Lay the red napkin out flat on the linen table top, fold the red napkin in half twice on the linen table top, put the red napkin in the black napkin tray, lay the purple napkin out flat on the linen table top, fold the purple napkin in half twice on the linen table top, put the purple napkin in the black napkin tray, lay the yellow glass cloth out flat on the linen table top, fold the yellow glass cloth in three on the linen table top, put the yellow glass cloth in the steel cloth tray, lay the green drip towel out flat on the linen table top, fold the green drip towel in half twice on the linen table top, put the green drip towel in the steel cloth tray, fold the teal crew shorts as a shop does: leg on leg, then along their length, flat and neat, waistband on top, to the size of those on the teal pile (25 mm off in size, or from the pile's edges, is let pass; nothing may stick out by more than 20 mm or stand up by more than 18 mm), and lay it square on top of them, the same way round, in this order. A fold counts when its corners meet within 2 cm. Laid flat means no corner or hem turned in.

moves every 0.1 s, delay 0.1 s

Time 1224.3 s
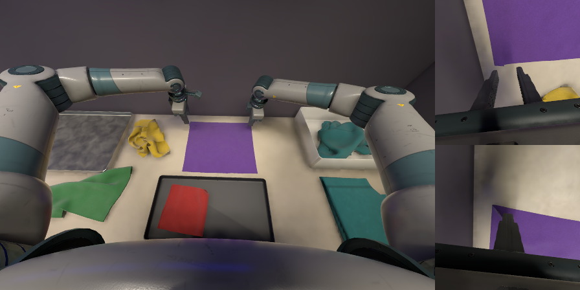C556 R543662395500599515497515401000e605573330 L459647391501597523497523403040e388561333

R501513500 L492495473497500500500e489495494
R501505504500500500500 L494496476497500500500
R501501507504500500500 L495497479497500500500
R501499510506500500500 L495497481
R501498512507500500500 L495497482498500500500
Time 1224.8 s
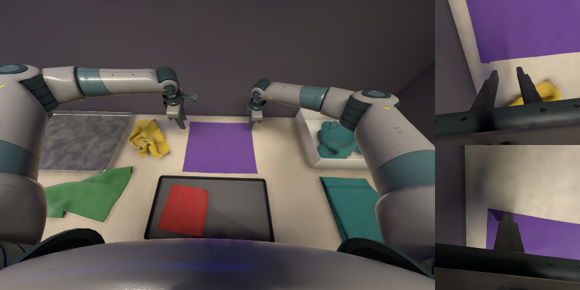C556 R544669396500599510497510401000e602577331 L457645381500598518497518402040e383559330

R500497512507500500500 L495496482498500500500
R500497511507500500500 L495496482
R500497510507500500500 L495496482498500500500
R501496509507500499500 L495496483498500500500
R501496509507500500500 L495497483498500500500
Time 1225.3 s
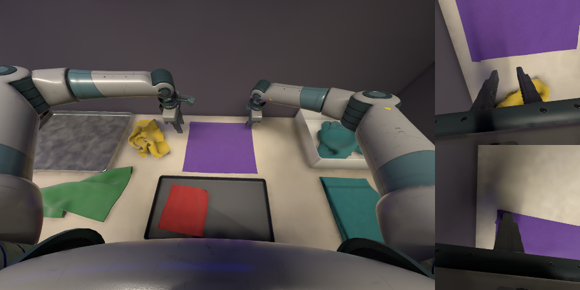C556 R544668401500598520497520402000e603577331 L454644374501599516497516401040e379559327

R501497509507500500500 L495497483498500501500
R501498510506500500500 L495497482498500501500
R500499510506500500500 L495496482
R500500511506500500500 L495496482498500500500
R500501510506500500500e496501502 L495496482
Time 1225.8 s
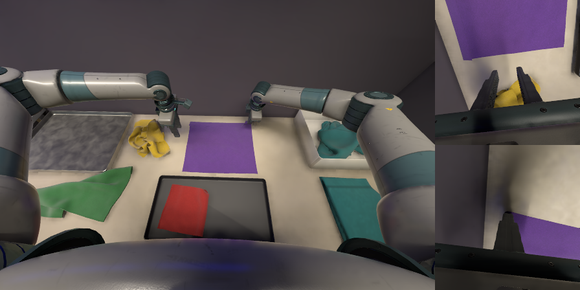C556 R544667405500596529497529404000e603577330 L452643367500599513497513401040e376558325

R500501508506500499500 L496497482498500500500
R499500506505500500500 L496497482498500500500
R496500503504500500500 L496496482498500500500
R493500501502500500500 L495496482498500500500e495496496
R488499499 L495496483
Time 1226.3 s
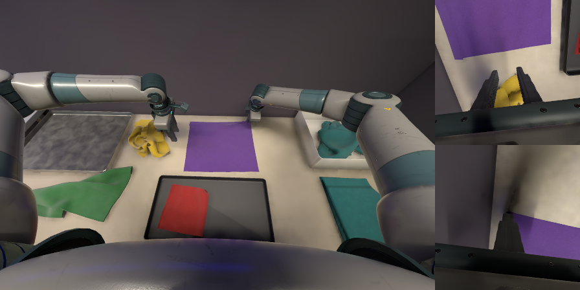C556 R544668409501593535497535407000e603577331 L450642360500599511497511401040e372558323

R485499498 L495496483498500500500
R483499498 L495497482
R483499499 L495497482498500500500
R481499499 L495497481498500500500
R480499499 L496496481498500500500
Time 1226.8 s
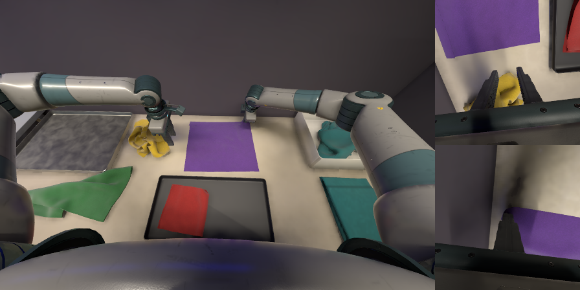C556 R538668409501593536497536407000e599578332 L448640353500600509497509400040e369557320

R480499500 L496496482498500500500
R480499500 L497497484
R483499500 L497497486498500501500
R486499500 L498498489
R491499499 L499498493
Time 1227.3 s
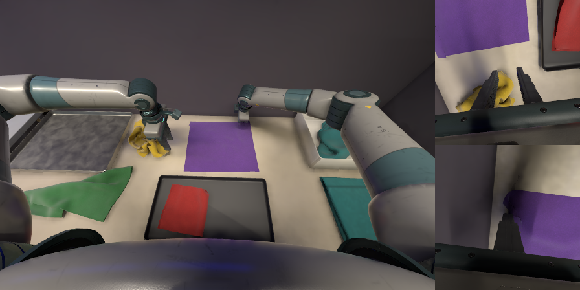C556 R530668409501593536497536407000e593579334 L447639347500600506497506400040e367556318

hold
L501499498500500500500
hold
hold
hold
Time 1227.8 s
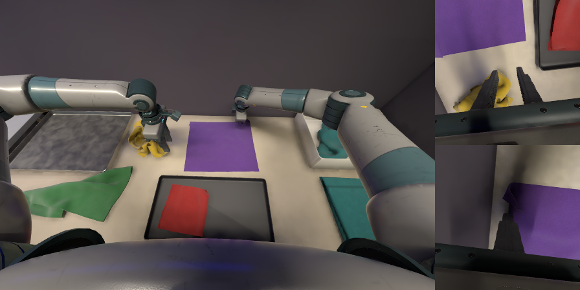C556 R527668409501593536497536407000e591579335 L446639345500600505497505400040e366556317

hold
R502493497499500500514 L501500504500496500500
R503487495499500500508 L502501510500492499500
R504479493498500500500 L504502518500486499500
R505476491497500500504 L506504524500481499500
R506476490497500500500 L507504527500477499500
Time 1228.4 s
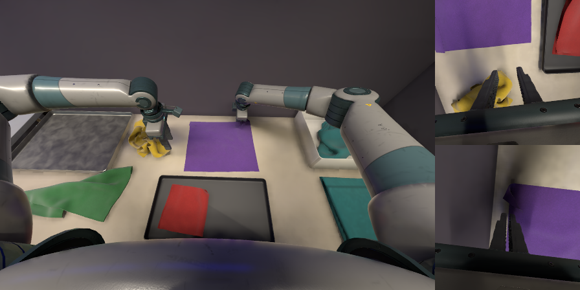C556 R528664408501594535497535406008e592577335 L447640349500600505507505400040e367557318

R507479490496499500505 L506505528500476499500e515503512
R506484490496493499500 L506504526501478499500
R506489490496486497504 L506505525501480499504
R506492490496480495500 L506505523501482499500
R506493490496477495505 L506504523501482499500
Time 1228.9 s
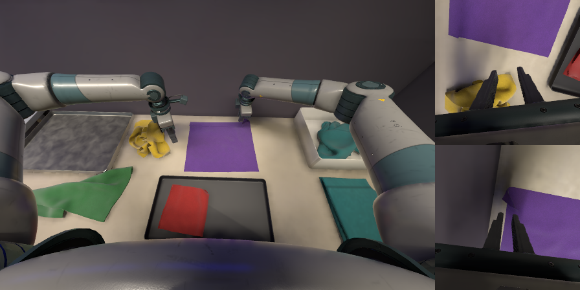C556 R530658404500595530506530405019e596572335 L449643360500600505538505408044e372559322

R506493490496477495500 L506503521501482499500
R506494490496477495504 L506503521501482499500
R506494491496477495500 L506503520501482499500
R506495491496477495505 L506503520501483499500
R506496492496477494500 L506504520501483499500
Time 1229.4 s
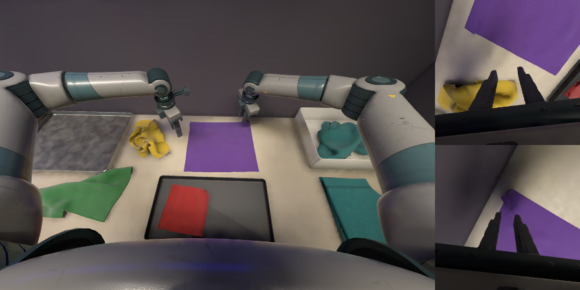C556 R532655401498597524539523411033e599568334 L451645370500600505561504421044e377561326

R506497492496477494505 L505504519501483499500
R506497492496477495500 L505505519501482499500
R506497493496477495504 L506505519501482499500
R506497494496477495500 L506505520501482499500
R506497495497477495503 L507505520501482499504e516504509
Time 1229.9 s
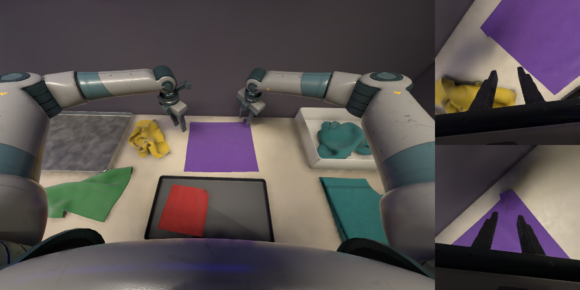C556 R535655398499598518568514428042e601566334 L453647378500600506579504438044e382564329

R506498495496477495500 L507507520501482499500
R507499496496477495500 L507508521501482499500
R507502498496477496500 L508510521501482499497
R506504500496477497500 L508512522500481499500
R506507501496477498500 L508515522500481499500
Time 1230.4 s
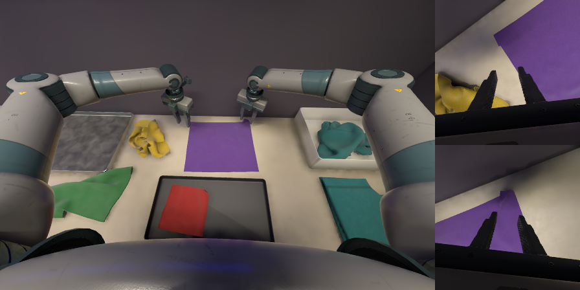C556 R538655397500599512590505457045e600564335 L457652388500600506593502463045e390567333

R506509502496476498500 L508517523500480499500
R507511504497476498500 L509518523500480499500
R507512505497477498500 L509519522500481499500
R506511505497480498500 L508517519500484499500
R505509504498485498500 L506514515500487499500
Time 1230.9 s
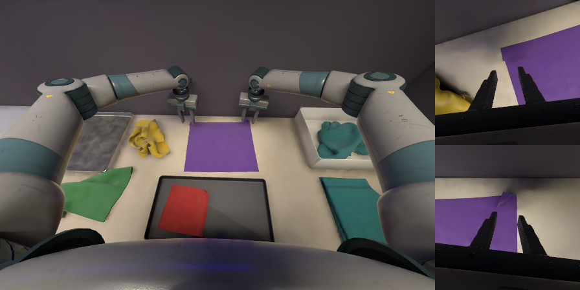C556 R540659398499600507599502486045e598566335 L460659397500600505599501488045e398572336

R503505502499491499500
L502503503
R500500499500498500500
hold
R500499499
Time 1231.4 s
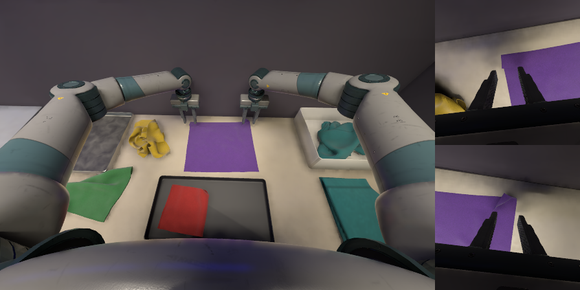C556 R541661399500600506600500497045e596568335 L461662400500600505600500497045e402574337

hold
R500497496500502500500 L500497496500502500500
R501493490499506500500 L501493491500505500500e497495501
R501487482499511500500e508492499 L501487482499510500500
R501482475498515500500 L501482474498515500500
R501479469497519501500 L502480467497519501500
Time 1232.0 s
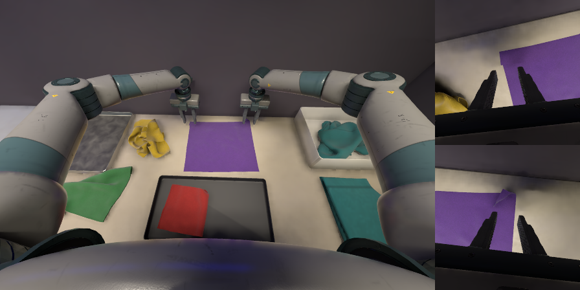C556 R541658396500600505599500490045e598566335 L461659397500600505599500490045e401572336

R502482465496521501500 L501481465496521501500
R502486465497522501500 L501485464497522501500
R502492466497522501500 L501491466497522501500
R502496467498522500503 L501496466498522500503
R501498467499522500500 L501498467499522500500
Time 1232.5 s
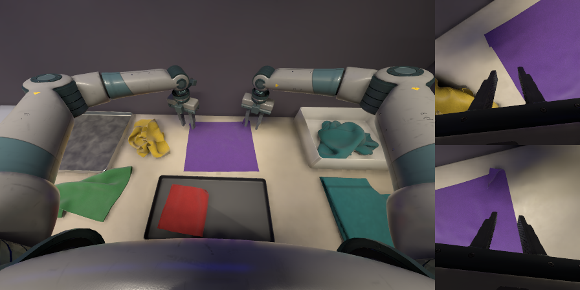C556 R542652383500600501592501460046e606561332 L462653383500600501592501461045e394568335

R502498467499522500494 L500499468499522500495e490497495
R502499467499522500500 L500499469499522500500
R503499468499522501500 L501499470499522500495
R503500468500522501500 L500500470500522500500
R502499469500522500500 L500500469500522500500
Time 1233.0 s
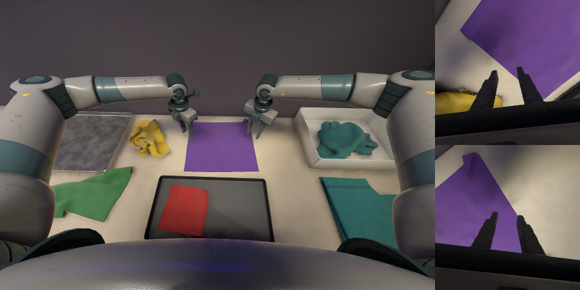C556 R543653370500600500575500434042e613562329 L462653371500600500575500434042e389568332

R502499469500522500500 L500499468500522500500
R502499469499522500497 L500499468500522500500
R503499468499522500500 L501499468499522500500
R502499468500522500500 L501499467499522500497
R502500467500522500500 L501500467499522500507e495497498
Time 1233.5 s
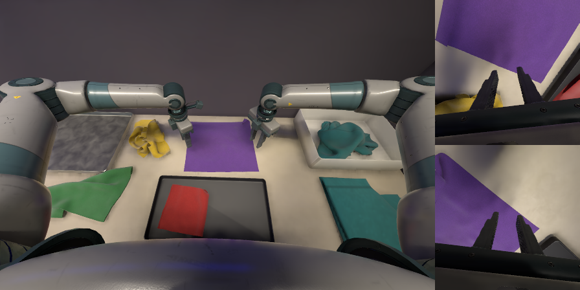C556 R544653358500600500550500414039e619563325 L462653358500600501550500414042e384567330

R501502466500522500500e510504493 L500502466500522500500
R501505464500522501500 L500505465500522500500
R501510464500522500500 L500509463501522500500
R501517463500523500500 L500516461501522501500
R500519466501521500500 L501518463501521501500
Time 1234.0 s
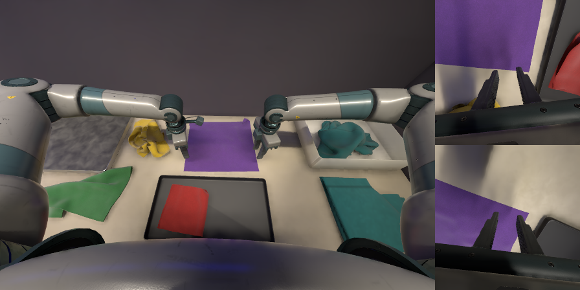C556 R544655344500600501520501402039e623564321 L462655344500600501521501402039e381567328

R500518471501517501500 L501517469500517500500
R501513480501511501500 L501512478500512500500
R501508488500506500500 L500507488
hold
hold
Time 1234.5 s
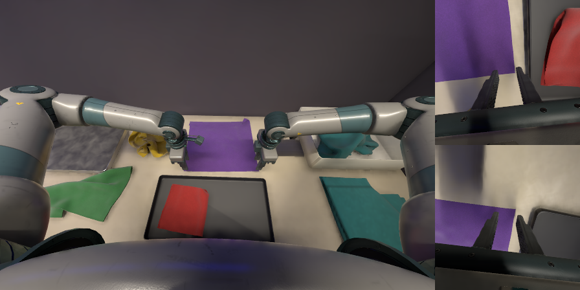C556 R545661335500600502501502400039e625571319 L463661334500600502501502400039e381571327

hold
hold
R499503497 L500503498
R499508496500501500500 L499508498500501500500
R498515494 L499515497
R498519494 L498520497
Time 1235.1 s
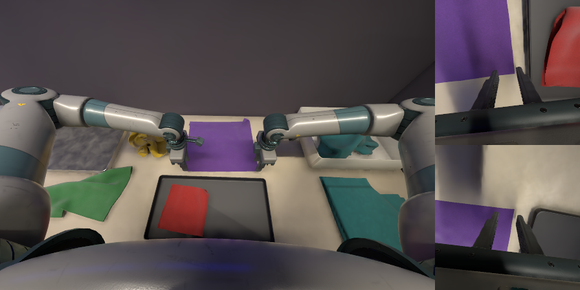C556 R544663334500600502500502400039e625572319 L463662334500600502501502400039e381572327

R498520495500501500500 L498520497500501500500
R499517497e497509500 L499518499
R500513498 L500513499
R500508499 L500509499
R500505499
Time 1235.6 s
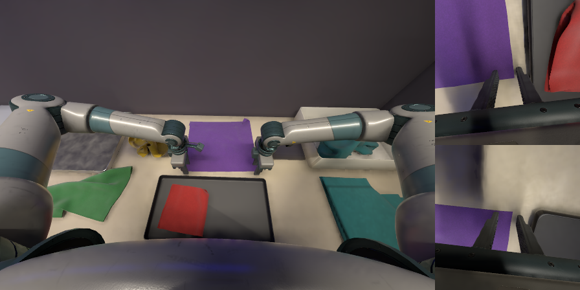C556 R544670333500600502499502400039e624577318 L462670334500600501500501400039e382576326

hold
hold
hold
R500502499500500500494 L500501500500500500494
R500501500500500500489 L500501501500500500490
R500502501 L500501501
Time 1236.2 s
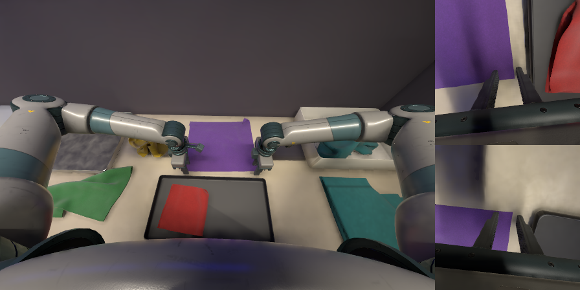C556 R544670333500600503499503400033e624577319 L462670334500600502500502400033e382577326

R500502501499500500494 L500501502499500500492
R500501502 L500501502
R501501502499500500493 L500501503499500500496
R501502503 L500501503500500500500
R501502503500500500494 L500501503500500500494
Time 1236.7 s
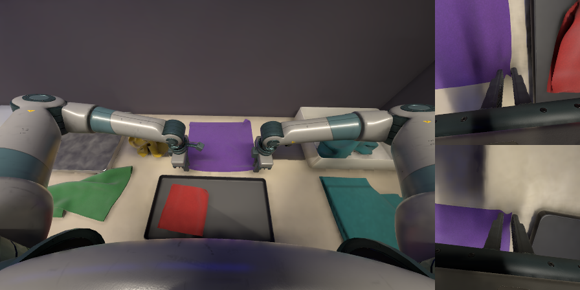C556 R544670334500600502499502400018e623577319 L462670335500600502500502400018e382577327

R500502504 L499501503
R500502503500500500496 L499501504500500500496
R500502504 L499502504
R501502503500500500495 L499502504500500500495
R501502504 L499501504
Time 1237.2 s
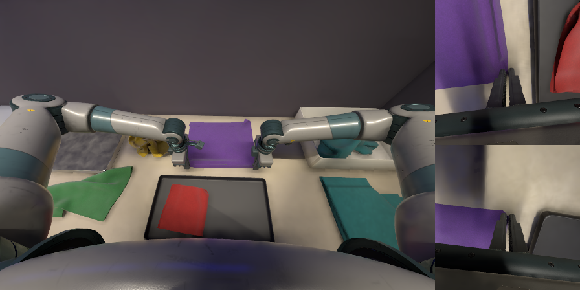C556 R544670336500600502499502400007e623577319 L462670337500600502499502400007e382577327

R501502504 L499501504
hold
R501502502 L499501502
R501502501
hold
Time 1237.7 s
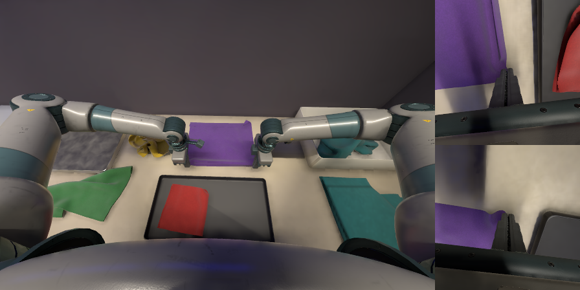C556 R544670337500600502499502400002e623577319 L463670338501600502499502400002e382576327

hold
R500496500 L499496500500500501500
R500489500499501500500 L499489501499501501500
R499478502499502500500 L499479503e500483504
R499468505499502500500 L499469507499502500500
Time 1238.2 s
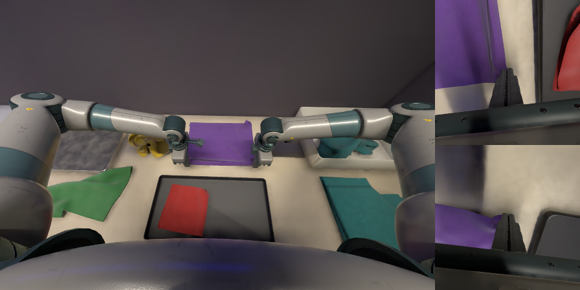C556 R544668337500600502499502400002e623576319 L462668338500600501499501400002e382576327

R500460513500502499500 L499462514501501500500
R501457522501501499500 L500457523502501500500
R501454530503500500500 L501456530503500500500
R502454534503500500500e498469507 L501456534503500500500
R502455537504500500500 L501457536503500501500
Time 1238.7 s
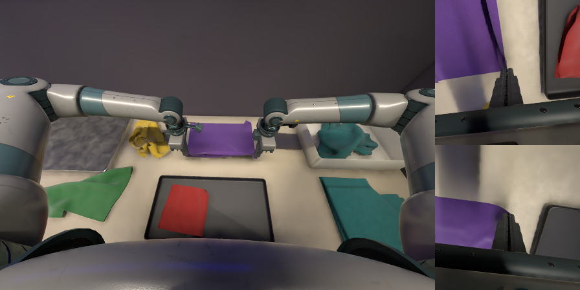C556 R544653345500600503497503400002e624568321 L462653347500600503497503400002e381566328

R502457538504500499500 L501456538504500500500
R501458539504500499500 L502457539504500500500
R501459540504500499500 L502458540505500500500e507473506
R502459540505500500500 L502459541505500500500
R502459540505500500500 L501459541505500500500
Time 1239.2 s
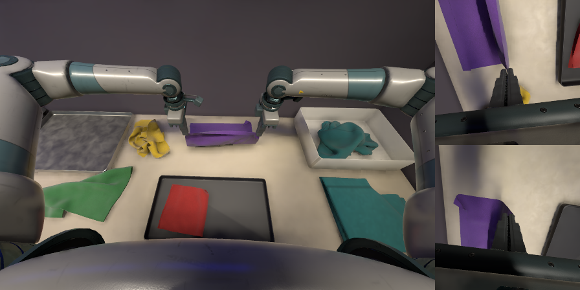C556 R544635361500600508497508400002e622556323 L463636363500600508497508400002e383555330

R502460540505500500500 L501459542505500500500
R501460541505500500500 L501459542505500500500
R501461542505500499500 L501459543505500500500
R502460542505500499500 L501460543506500500500
R502461543506500499500e485479508 L501461543506500500500
